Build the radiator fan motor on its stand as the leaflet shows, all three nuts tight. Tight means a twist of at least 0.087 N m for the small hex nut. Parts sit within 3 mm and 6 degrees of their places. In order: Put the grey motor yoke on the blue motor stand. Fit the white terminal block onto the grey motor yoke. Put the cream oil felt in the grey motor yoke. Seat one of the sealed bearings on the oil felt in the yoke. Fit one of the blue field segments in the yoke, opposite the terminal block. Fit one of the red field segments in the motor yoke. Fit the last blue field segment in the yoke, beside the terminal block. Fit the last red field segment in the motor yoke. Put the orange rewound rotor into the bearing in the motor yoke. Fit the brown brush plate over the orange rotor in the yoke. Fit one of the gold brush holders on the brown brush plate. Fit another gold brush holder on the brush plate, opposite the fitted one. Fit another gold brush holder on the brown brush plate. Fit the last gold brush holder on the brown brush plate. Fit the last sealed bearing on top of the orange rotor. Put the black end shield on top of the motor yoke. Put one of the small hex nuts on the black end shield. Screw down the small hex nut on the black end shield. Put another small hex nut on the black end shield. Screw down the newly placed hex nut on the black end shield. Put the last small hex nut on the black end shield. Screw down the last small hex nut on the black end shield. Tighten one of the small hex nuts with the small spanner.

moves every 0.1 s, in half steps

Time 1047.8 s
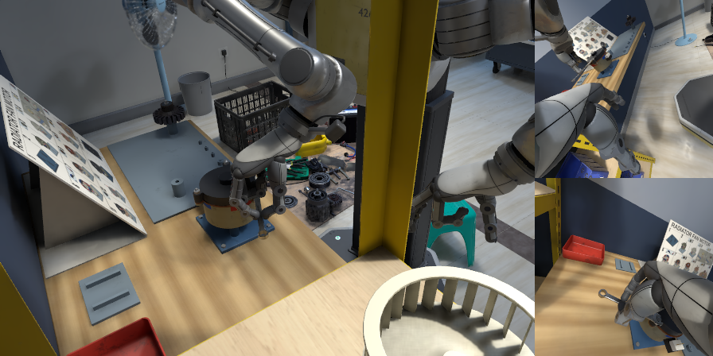C534 R491613389496598483401494491000t518542623i519560623m507549569r489546561e468530459 L571626389500600500595500468104t509510633i526388634m507388635r489457571e666537400

Rt501505498i501496498m500501500r500500501
Rm500500502r500499502
Rm500499503r500499503
hold
R499498502498504500500
R497498503m500500502r500499502
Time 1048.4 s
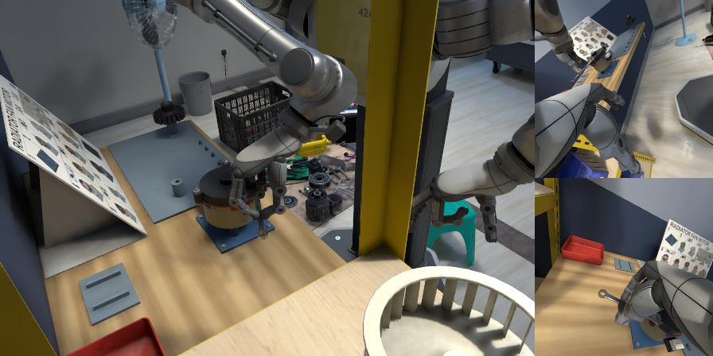C534 R491613389495598482400494493000t518542623i519560623m507548572r489545564e468530459 L571626389500600500595500468104t509510633i526388634m507388635r489457571e666537400

R497498503500504500500
R497498503500504500500
hold
hold
R500498502
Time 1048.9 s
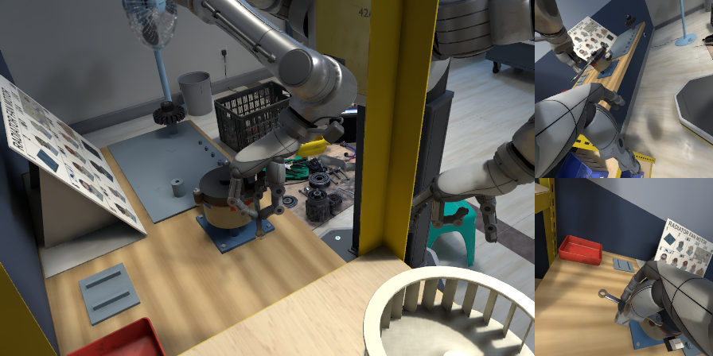C534 R491613389495598483400494495000t518542623i519560623m507548573r489544565e469530459 L571626389500600500595500468104t509510633i526388634m507388635r489457571e666537400

hold
hold
hold
hold
hold
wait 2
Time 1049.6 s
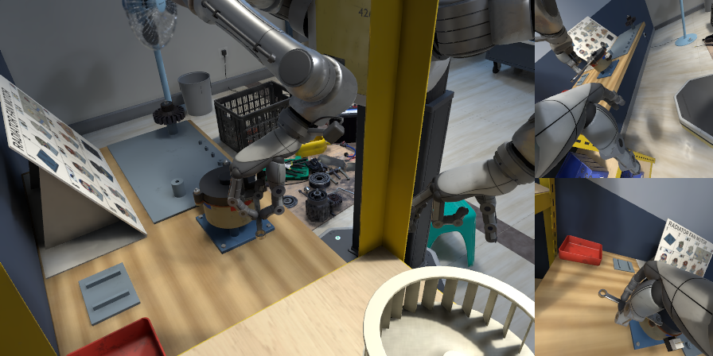C534 R491612389495598483400494495000t518542623i519560623m507548573r489544565e469530459 L571626389500600500595500468104t509510633i526388634m507388635r489457571e666537400

hold
hold
R499500502500502500500
R497500503500504500500
R496500501500506500500
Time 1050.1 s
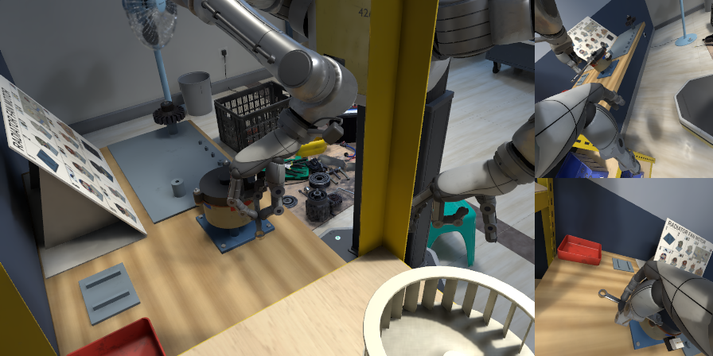C534 R490613389495598483400494496000t518542623i519560623m507548573r489544565e469530459 L571626389500600500595500468104t509510633i526388634m507388635r489457571e666537400

R496498501
hold
hold
hold
hold
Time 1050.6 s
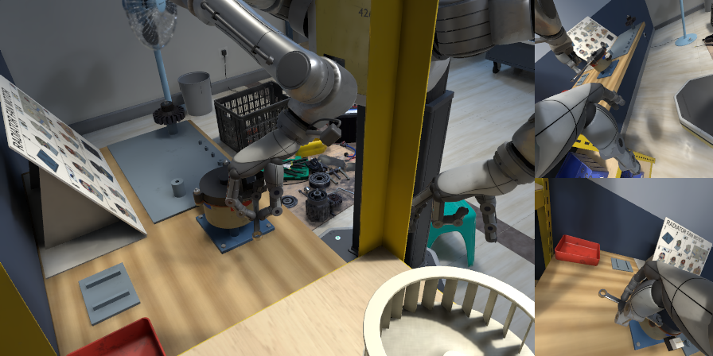C534 R490613389494598483400494498000t518542623i519560623m507548573r489544565e469530459 L571626389500600500595500468104t509510633i526388634m507388635r489457571e666537400

hold
hold
hold
hold
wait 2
R499498502498504500500
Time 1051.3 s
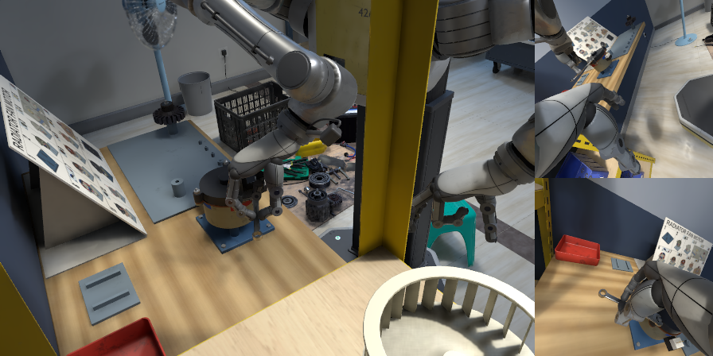C534 R490613389494598483400494499000t518542623i519560623m507548573r489544565e469530459 L571626389500600500595500468104t509510633i526388634m507388635r489457571e666537400

hold
R497498503500504500500
R497498503500504498500
hold
hold
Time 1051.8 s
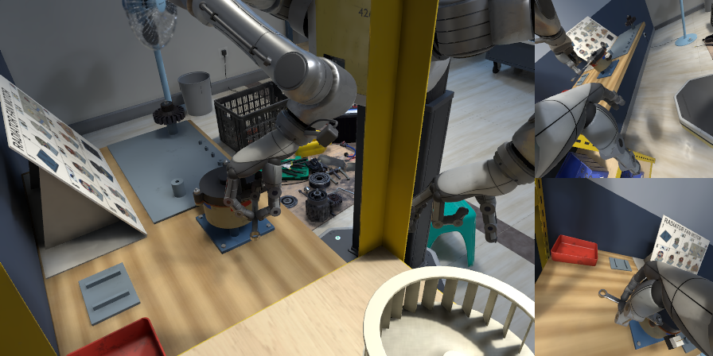C534 R489613389494598483400495502000t518542623i519560624m507548573r489544565e469531459 L571626389500600500595500468104t509510633i526388634m507388635r489457571e666537400

hold
hold
hold
hold
hold
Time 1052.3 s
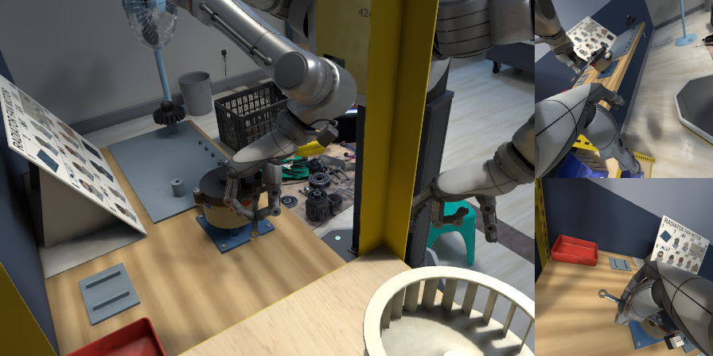C534 R489613389494598483400494502000t518542623i519560624m507548573r489544565e469531459 L571626389500600500595500468104t509510633i526388634m507388635r489457571e666537400

hold
hold
hold
R499498502500502500500
hold
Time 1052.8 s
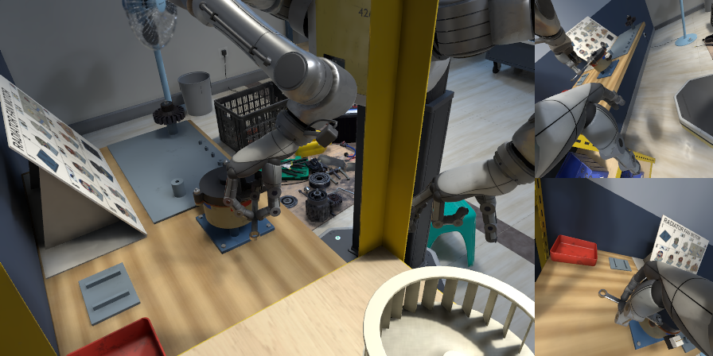C534 R489613388494598483400494503000t518542623i519560624m507548573r489544565e469531458 L571626389500600500595500468104t509510633i526388634m507388635r489457571e666537400

R499498502500504500500
R497498503500504500500
R497498503500504500500
hold
hold
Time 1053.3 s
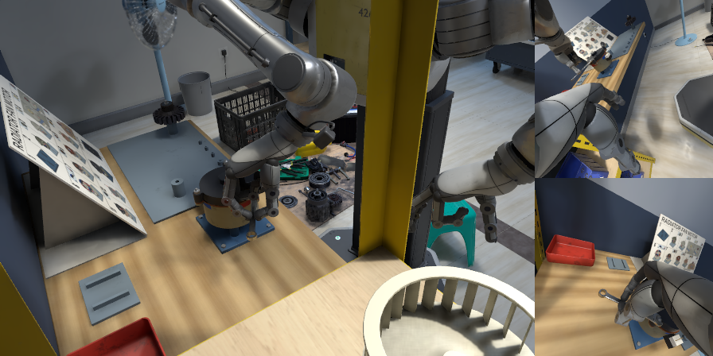C534 R488613388494598483400494506000t518542623i519560623m507548573r489544565e469531458 L571626389500600500595500468104t509510633i526388634m507388635r489457571e666537400

hold
hold
hold
hold
hold
